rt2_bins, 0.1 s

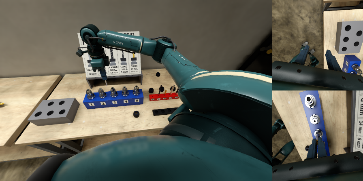R 513 -179 1032, -1 0 -100, 83 -56 0, 4. L 493 266 1052, 0 0 -100, 64 -77 0, 50. Base. Head -40 46. Camera 91 -52 1342, 53 -45 -72, -64 -76 0

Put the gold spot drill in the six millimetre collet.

0 133 136 128 128 128 128 255 128 128 128 128 128 128 139 128 128 128 128 128
